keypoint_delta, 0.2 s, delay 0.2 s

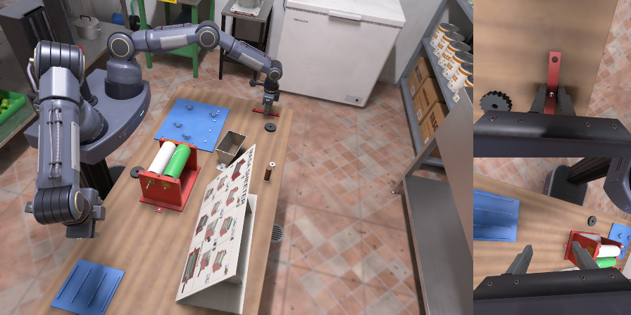R -306 727 428, -3 91 42, -7 -42 90, 72. L 221 929 1169, 0 100 0, 23 0 97, 21. Base. Camera 933, 6 73 68, 100 -8 0

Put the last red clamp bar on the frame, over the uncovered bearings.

R500500500500500500500500500 L498492499496499480506499520
